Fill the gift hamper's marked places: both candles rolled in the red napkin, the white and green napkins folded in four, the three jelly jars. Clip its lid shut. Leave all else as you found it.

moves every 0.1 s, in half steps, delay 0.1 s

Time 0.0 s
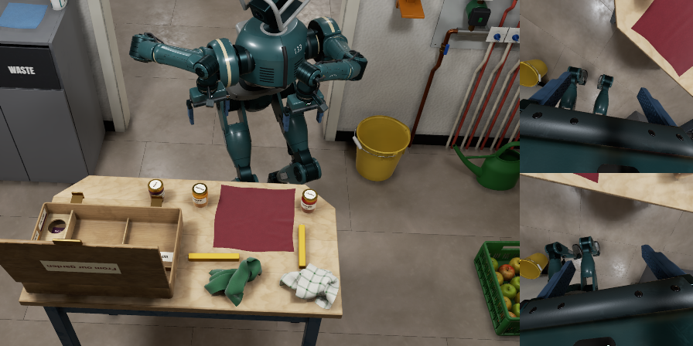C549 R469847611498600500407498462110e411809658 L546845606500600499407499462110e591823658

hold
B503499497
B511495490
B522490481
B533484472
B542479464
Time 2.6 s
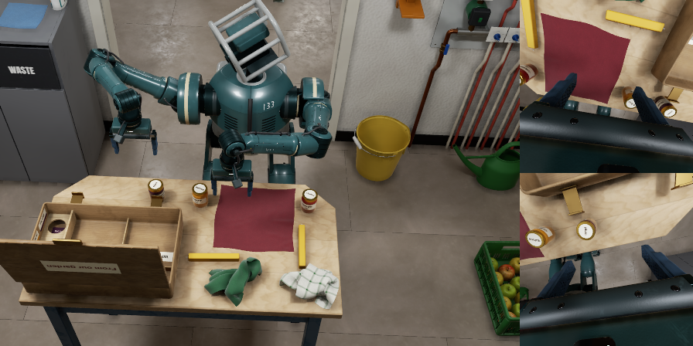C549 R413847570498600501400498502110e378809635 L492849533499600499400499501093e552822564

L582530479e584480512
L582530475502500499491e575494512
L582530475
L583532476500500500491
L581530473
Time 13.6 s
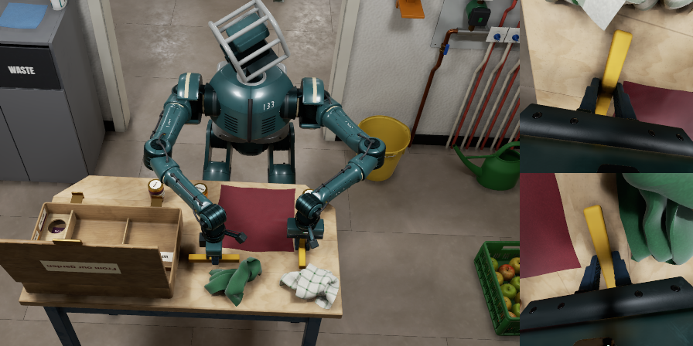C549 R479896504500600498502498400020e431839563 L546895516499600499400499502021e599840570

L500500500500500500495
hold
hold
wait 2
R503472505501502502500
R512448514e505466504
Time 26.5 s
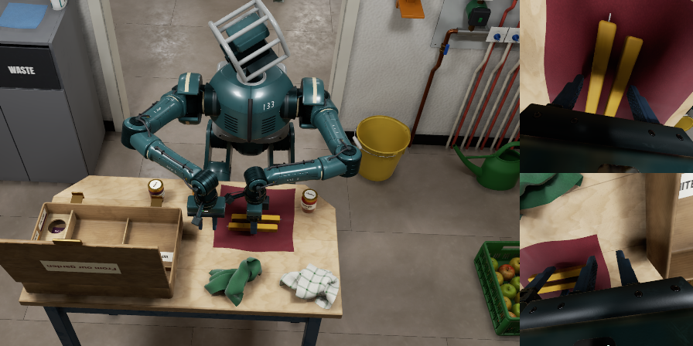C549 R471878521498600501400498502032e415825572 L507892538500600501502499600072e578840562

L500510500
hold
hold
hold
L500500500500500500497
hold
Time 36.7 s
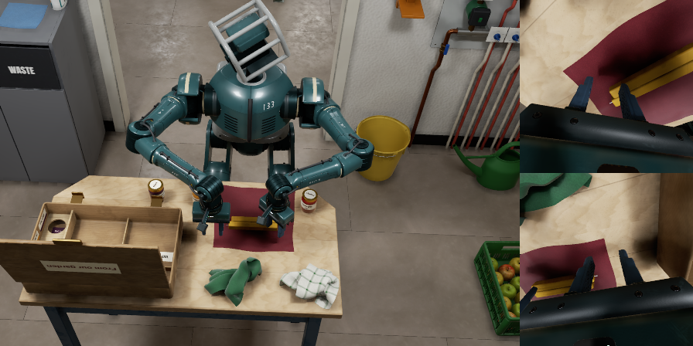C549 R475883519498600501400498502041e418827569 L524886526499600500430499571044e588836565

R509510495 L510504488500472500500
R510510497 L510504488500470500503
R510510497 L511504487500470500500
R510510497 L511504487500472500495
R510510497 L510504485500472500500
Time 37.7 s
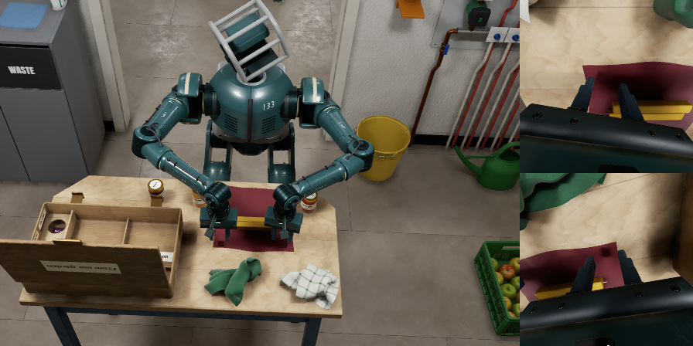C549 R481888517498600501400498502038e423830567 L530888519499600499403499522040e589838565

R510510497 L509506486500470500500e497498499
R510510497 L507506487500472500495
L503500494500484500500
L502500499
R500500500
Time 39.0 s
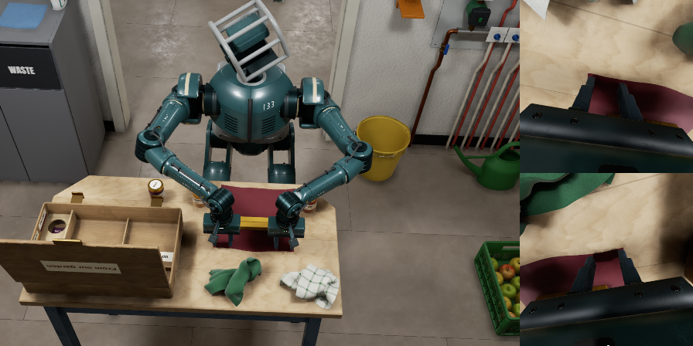C549 R483895516498600501400498502038e425833565 L532893515499600499400499502038e588839565

hold
R500500500
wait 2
R500502500 L500502500
R500504500 L500506500
R500508500 L500508500
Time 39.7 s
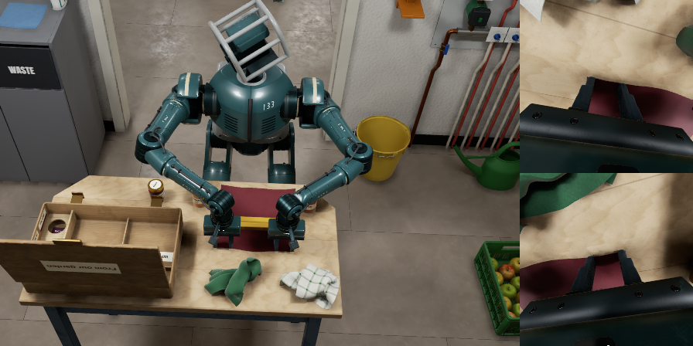C549 R483896516498600500400498502038e425834565 L532895515499600499400499502038e588840565

R500508500 L500506500
R500508500 L500508500
R500510500502500499495 L500508500500500500495
R502508499 L498508501
R504508500502500499492 L496508500502500499494
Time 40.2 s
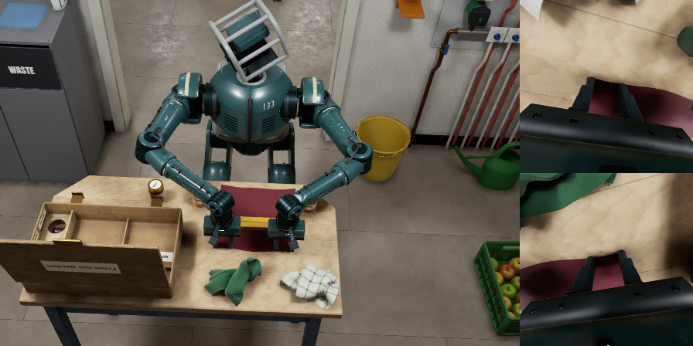C549 R483896516498600500400498502036e425834565 L532895515499600498400499502034e588840565

hold
R504508500500500500495 L496508500500500500495
R507508501 L496508500
R506508499500500500495 L496508500500500500496
R504508500 L495508498
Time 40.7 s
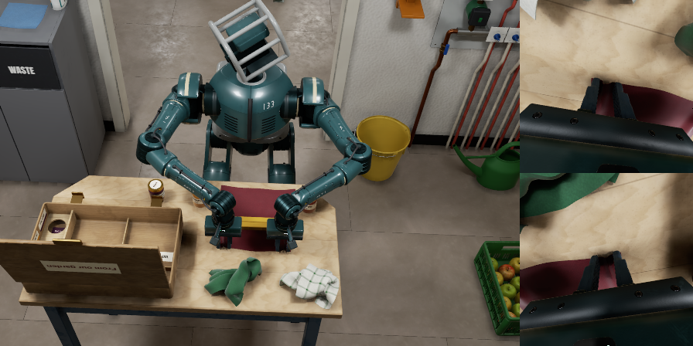C549 R484896516498600500400498502020e426834565 L531895515499600498400499502020e587840565

R504508500502500499495 L495508498502500499495
L494508501
R504508500500500500496 L496508500501500502495
R506508499 L496508500
R506508499502500499497 L497508499500498500497
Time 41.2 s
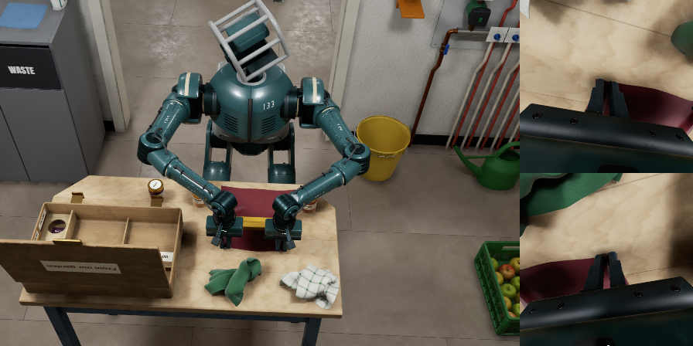C549 R485896516498600500400498502010e427834565 L529895515499600498400499502009e586840564

R504508500 L496508500
R504508500500500500495 L495508498
R507508501 L495508498
L496508500
R504508500
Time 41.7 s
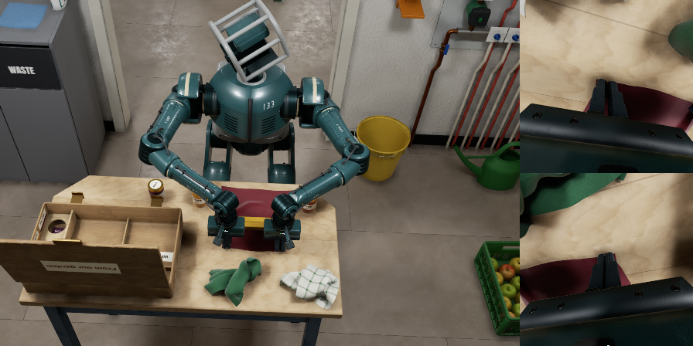C549 R486896516498600500400498502002e428834565 L528895515499600498400499501008e586840564

hold
hold
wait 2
R501500502502500499500 L497500504502502499500
R502494504 L498492505
R500486504 L498486505503500501500
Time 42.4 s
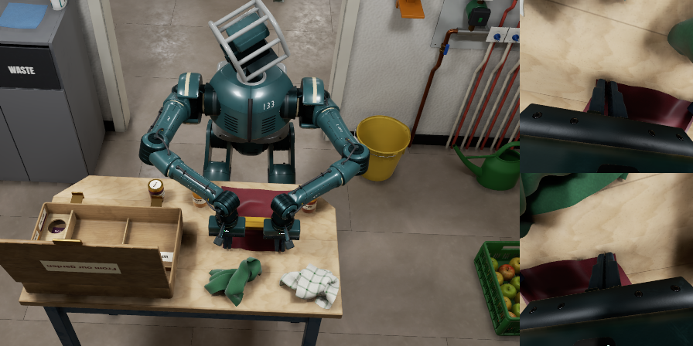C549 R487896516498600500400498502002e428834565 L528895515499600498400500501008e585840564

R500480504 L500480504501500502500
R499476507494500501500 L499478507494500501500
R501474511487500500500 L501476511487500500500
R500472513482500500500 L502472512482500500500
R500472513482500500500 L500472513479500500500
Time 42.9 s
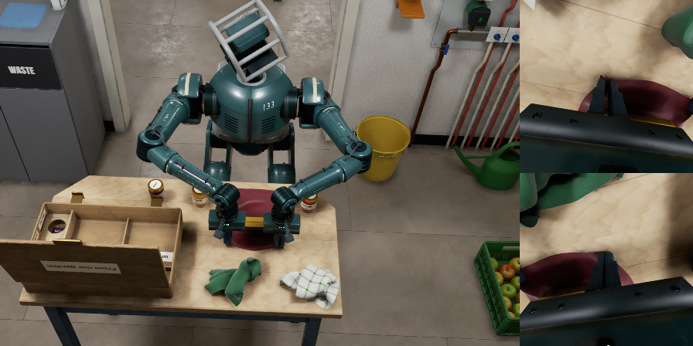C549 R487891518498600496400498502002e426831566 L528890517499600494400499502008e588838565

R500474518480500501500 L500476518479500500500
R501476522478500501500 L501478522479500500500
R500480525478500501500 L499478523478500501500
R500480525479500500500e478472518 L497480524478500501500
R501486527478500501500 L500484525478500501500
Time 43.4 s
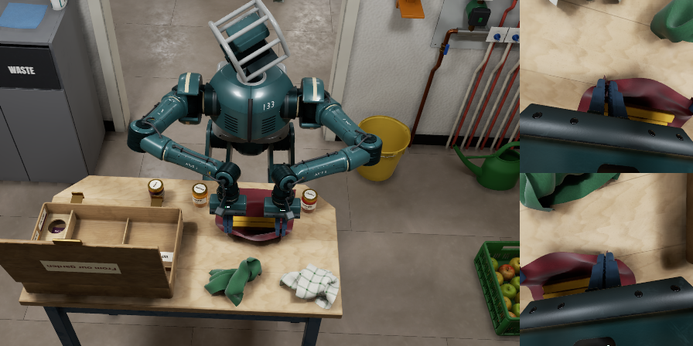C549 R487884523498597476400498502002e419825570 L528883522499597474400500502008e595834569

R502490529478500501500 L502490529478500501500e525486518
R502492529478500501500 L502492529478500501500
R500492530478500501500 L502494529478500501500
R499500528478500501500 L502500526478500501500
R500508525478500501500 L501508524478500501500
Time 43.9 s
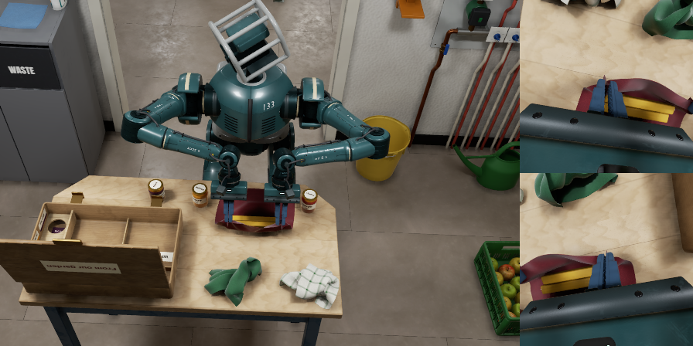C549 R487881530497590456400498503002e415819574 L528880530498589454400499502008e601831574

R501512522478500501500 L500512525478500501500
R501510522478500501500 L500512525479500500500
R502514521480500501500 L501514522482500500500
R501520520484500500500 L500520518484500500500
R500522518485500501500e516502492 L500522516484500500500
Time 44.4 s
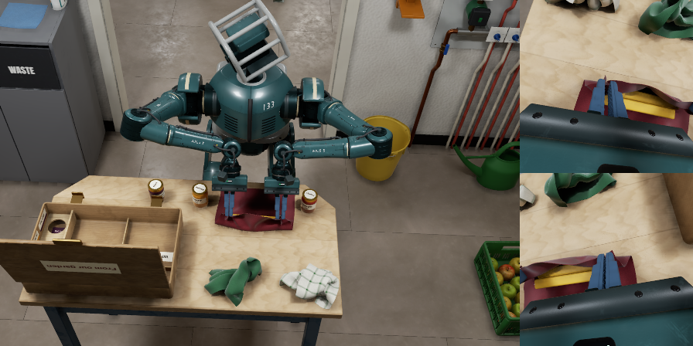C549 R487883537497577437400498503002e416819574 L528883537498577436400499502008e604833574

R500520516485500501500e518500491 L500518516485500501500
R500510509 L499510512
R500504504497500499500 L500504504497500499500
hold
hold
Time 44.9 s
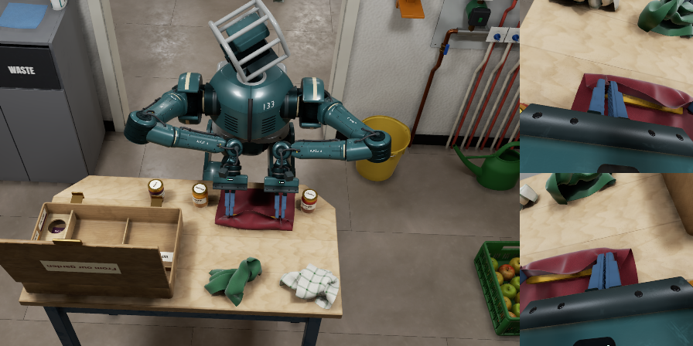C549 R487886540497572430400499503002e418819572 L528886540498571429400499502008e603835574

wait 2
R499500503 L502502504
R497502506 L504502507498500501500
R498502508 L506502511
R498502510499502503514 L506500511500502500504
R498502508499502503507 L502500508
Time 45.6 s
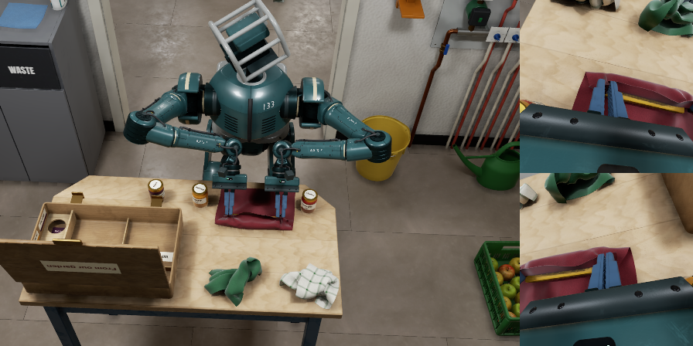C549 R487887541497572430400499503002e418819572 L529886541498570429400499502008e604835574

R497500504500500500500 L500500504500500500497
R498500501
L500500500
hold
R500500500500500500508 L500500500500500500508
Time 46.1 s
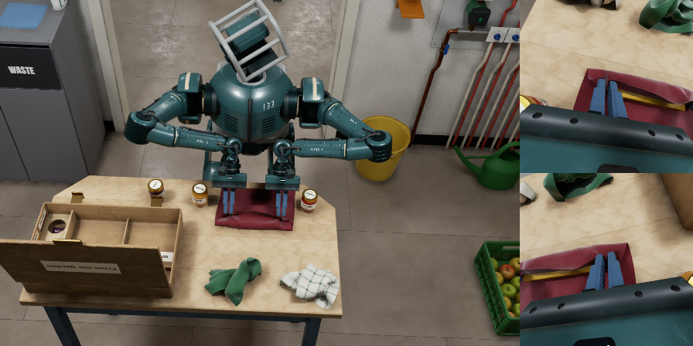C549 R487887542496571430400498504007e419819572 L529886542497570429400499503007e604835574

hold
L501500502
hold
hold
hold
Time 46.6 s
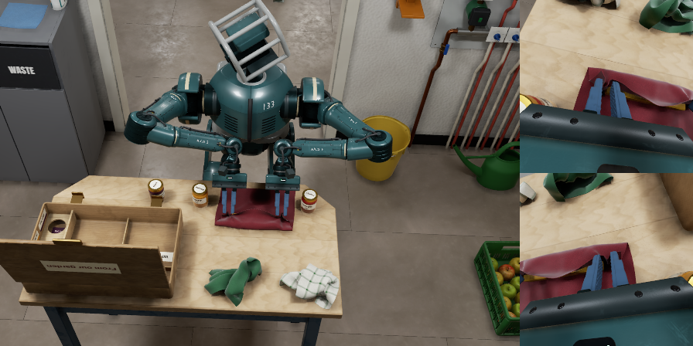C549 R487887542496571430400498504015e419819572 L529886543497570429400499503015e604835574

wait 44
R502500499500500500507 L500500500500500500508
hold
R501502502
hold
R498500501500500500508 L500500500500500500507
hold
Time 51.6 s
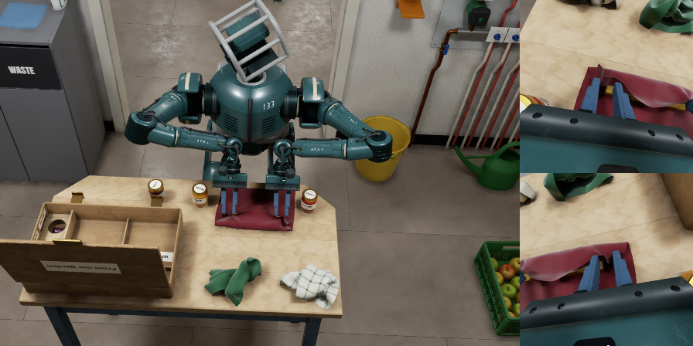C549 R487887542496571430400498504026e419819572 L529886543497570429400499503027e604835574

hold
hold
R500490509503500501500 L498490510503500501504
R500482521504500500508 L499482519505500502508
R499480523506500499500 L496480522507498501500
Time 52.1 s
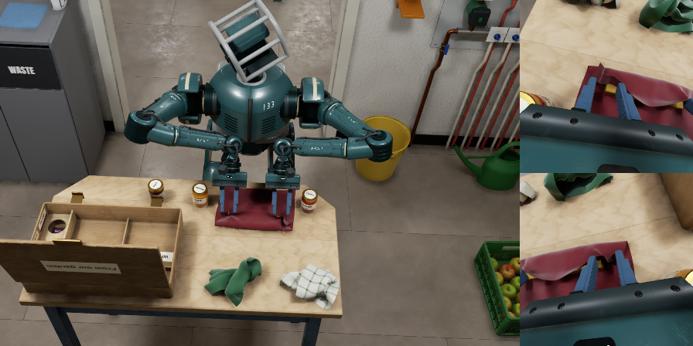C549 R487885544496572431400498504038e418818573 L529884545497571430400498503038e604834575

R500482521509500500500 L495482521509498500500e491478500
R499480519516500500500 L496480522515500499500
R500478521522500499500 L500478525521500500500
R500478521525500500500 L501478524525500500500
R501478522527500499500e490486515 L501478522527500499500
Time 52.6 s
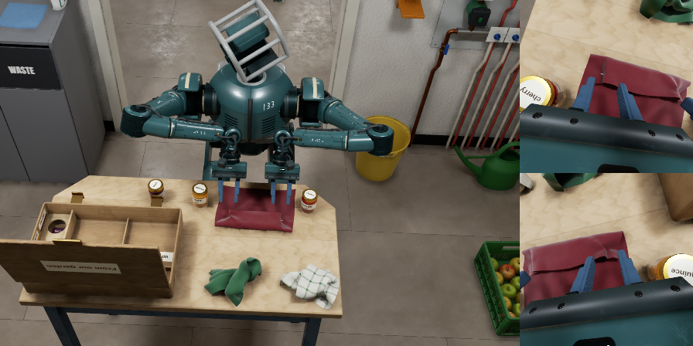C549 R486880550496581442400498503038e415815575 L529879550497580440400498502038e604830576

R502478521527500499500 L501480522527500499500
R501480520524500499500 L501482522524500499500
R501488511515500499500 L500488513515500499500
hold
hold
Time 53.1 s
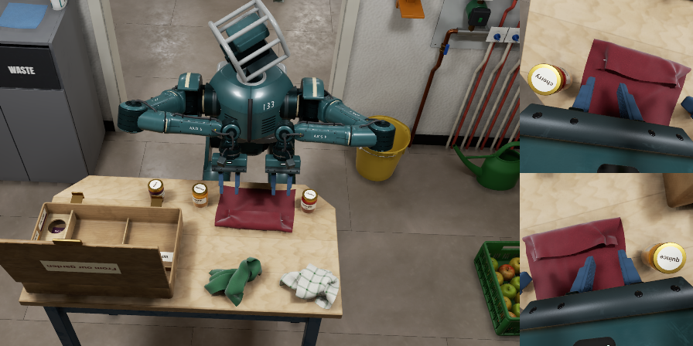C549 R487876554497591459400498503038e413813578 L529875555498590457400499502038e605827577

hold
R501516520512500501500 L502514517512500501500
R502532538523500501500 L504528534524500499500
R501534545530500500500 L508534541529500498500
R499532546530500500500 L508534541530500500500
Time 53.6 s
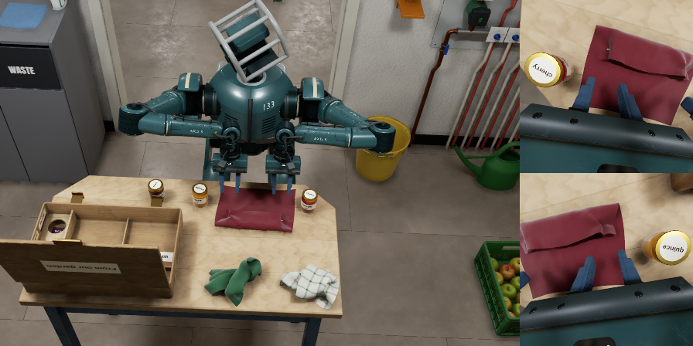C549 R487880559497595469400497503038e413815577 L529879560498594467400499502038e605828577

R498532547529500498500 L508532541530500500500
R496532548529500498500 L508532541529500498500
R498532547530500500500 L508532541529500498500e507514501
R501530545527500499500 L507530539527500499500
R501518527518500500500 L504518525516500500500
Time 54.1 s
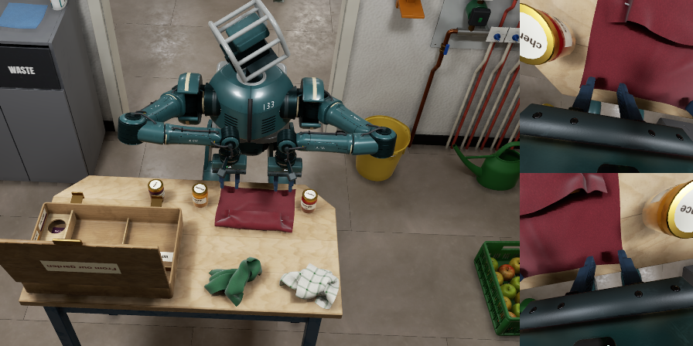C549 R487889572497600496400497502038e412822574 L532888571499600494400499501038e607833577

R498506510
hold
hold
R499508503 L504510503502500499500
R498518505 L507520505
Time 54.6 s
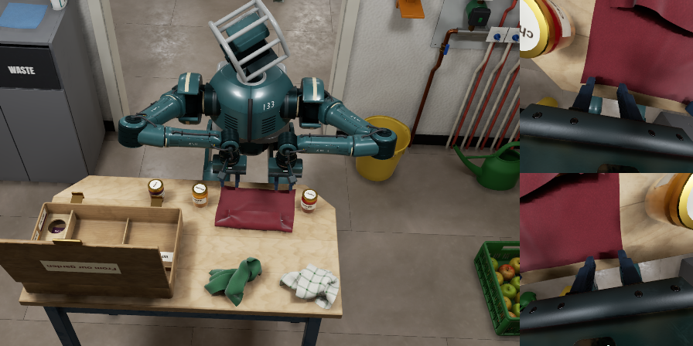C549 R487891575498600501400498502038e412824573 L532889573499600498400499501038e607835577

R498522505499498498500e497506499 L507526505
R499520507e500502500 L507524505
R498512505 L505514504
hold
hold
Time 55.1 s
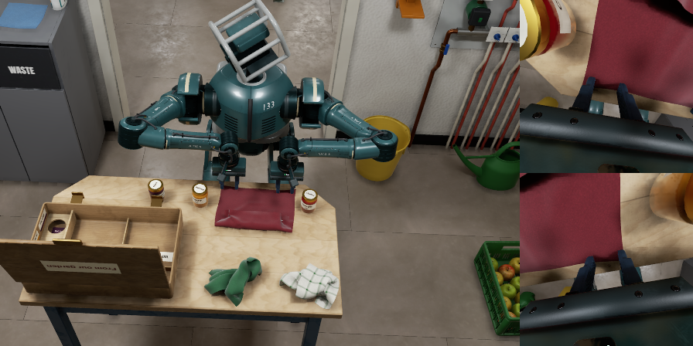C549 R486896576498600501400498501038e412826573 L534895575499600499400499501038e609838577

hold
R500502500
R500504500 L500504500
R500506500 L500506500
R500506500 L500506500
R500506500 L500506500
R500506500
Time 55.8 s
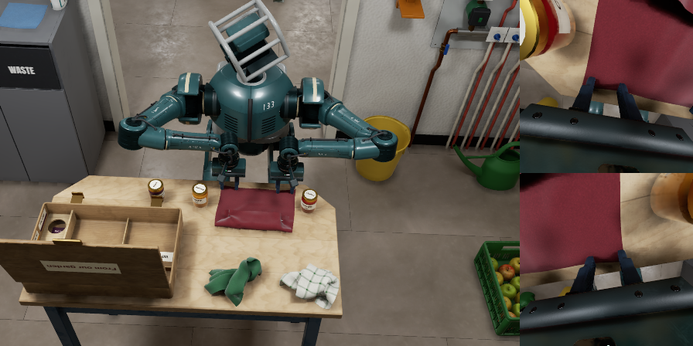C549 R486896576498600501400498501038e412826573 L534895575499600499400499501038e609838577

R502506499500500500495 L500506500502500499495
L497506499
R504506498500500500490 L497506499500500500495
R504506500 L496506500
R504504500500500500495 L496506500500500500495
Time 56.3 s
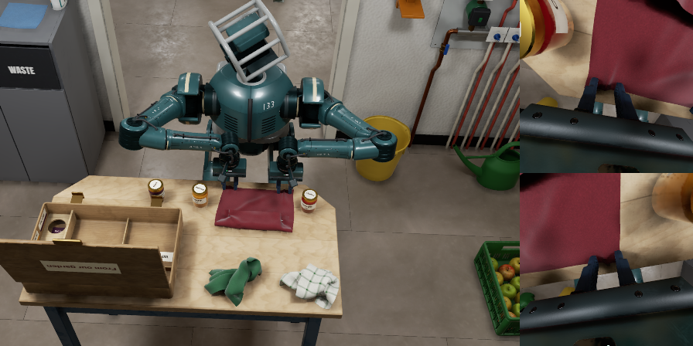C549 R487897576498600500400498501028e413826572 L533895574499600499400499501028e608838577

R504504500
R504504498500500500495 L497504499502500499495
R504506500 L496504500
R504506500500500500495 L496506500500500500495
R506504499
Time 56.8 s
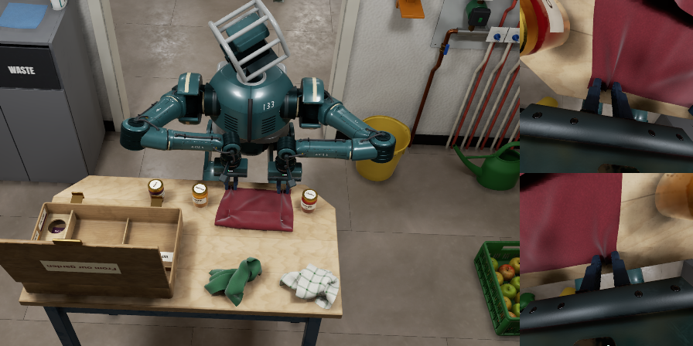C549 R488897576498600500400498501015e414826572 L532895574499600499400499502015e607838576

R504504498502500499496 L498506501500500500496
R504506498 L496506500
R504506500500500500497 L494504501502500499497
R506504499
R504504500500500500495 L496506502500502500495
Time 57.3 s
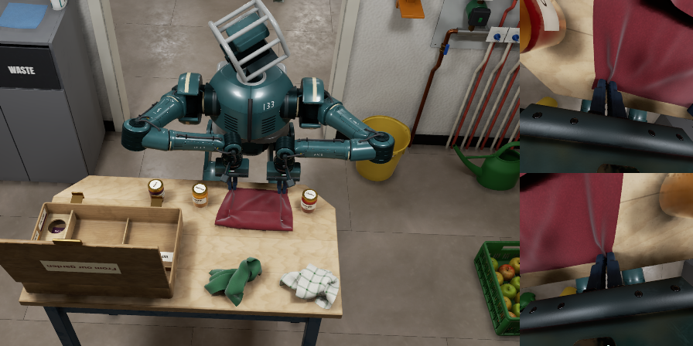C549 R489897576498600500400498501005e415826571 L531895574500600499400500501006e606838575

R504506500 L496506500
L496506500
hold
R502504499
hold
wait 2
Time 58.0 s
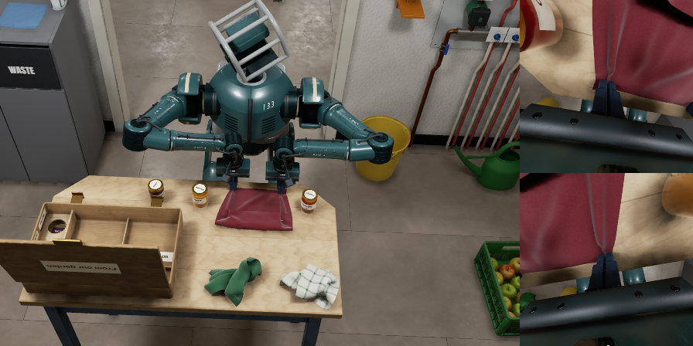C549 R489897576498600500400498501002e416826571 L530895574500600499400500502002e605838575

R501496493 L501496497
R502486487 L500484496501498502500
R500478487502502499500 L499476494
R497474490 L500474491
R498468488 L499470485
R500460482 L500464482
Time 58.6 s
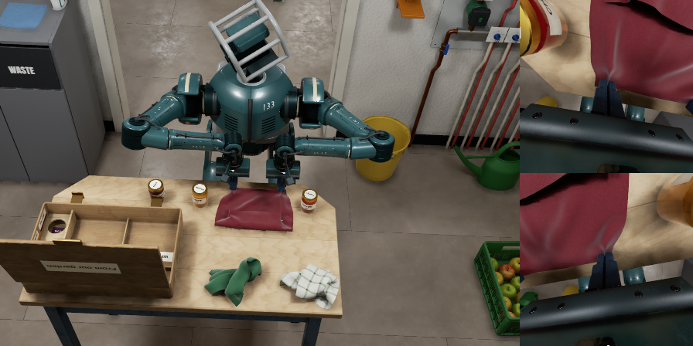C549 R489892574498600501400498502002e414825572 L530891573499600499400499501002e605836575

R501458481 L500458482
R500458479 L497458481
R500462475 L498462474
R499466469 L498464467
R499466464 L497466465
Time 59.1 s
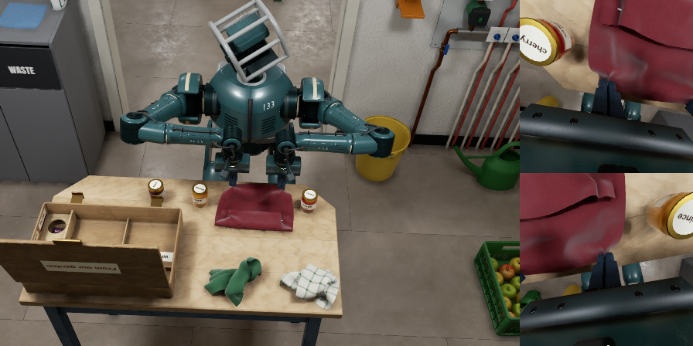C549 R489881568498600501400498502002e414821574 L530880567499600499400499501002e604832575

R498466462 L496468463
R499472455504500500500e509492500 L497476456504500500500
R499480451509500500500 L501482450509500500500
R500484448512500501500 L501486447512500501500
R501486450512500501500 L501486447511500499500e477494487
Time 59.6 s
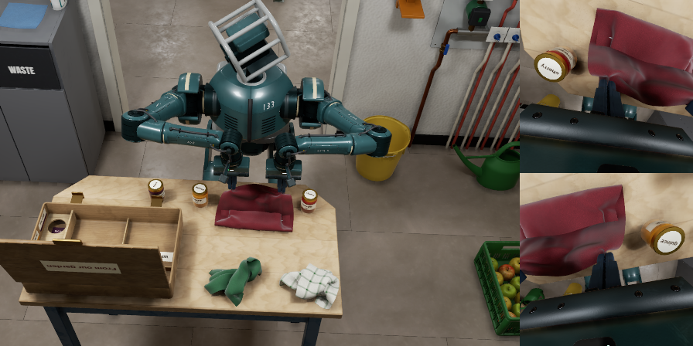C549 R489873557498600505400498502002e415819574 L529872556499600503400499501002e601830574

R500498448512500501500 L500496445512500498500e474496485
R499510446513500500500 L499506446513500500500
R500514448515500499500 L499512446516500500500
R501512450515500499500 L499512446515500499500
R497518452513500500500 L497518452513500500500
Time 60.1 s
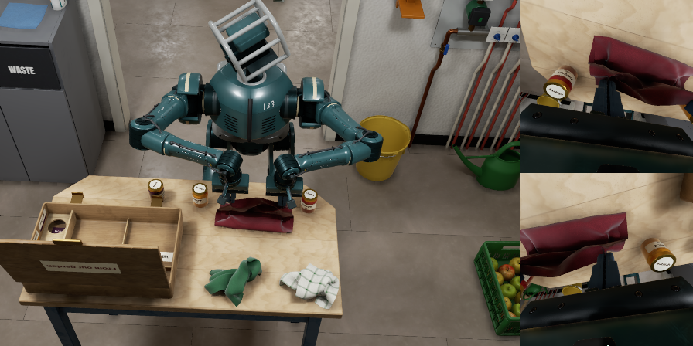C549 R489873543499598518400498502002e422824569 L529872541499599517400499501002e593831569

R496526454513500500500 L498524458513500500500e465504485
R497530461513500500500 L500528462513500500500e464496487
R497530465512500501500 L500526462511500499500
R497532470510500502500 L501530468509500500500
R498534474509500500500 L500532475509500500500
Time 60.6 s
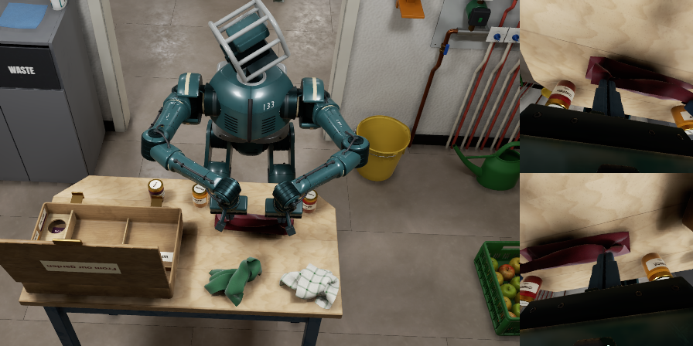C549 R488880532499595532400498502002e431831565 L529878530500595530400499501002e583833564

R498534479509500500500 L500534479509500500500
R500530482506500499500 L500532482509500500500
R502518490504500500500 L499520489
hold
R500500500
